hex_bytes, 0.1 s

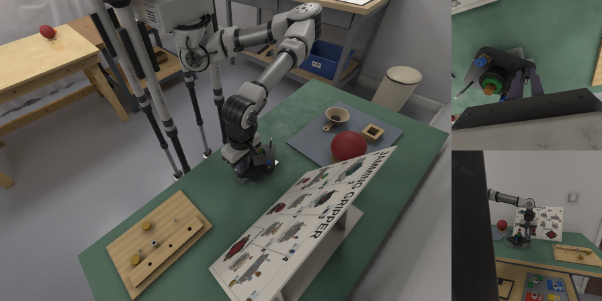R 3 547 379, 1 100 1, -74 1 -67, 15. Base. Camera 618, -7 77 63, 100 9 0

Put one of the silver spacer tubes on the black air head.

80A80080A800800800ED5800800800
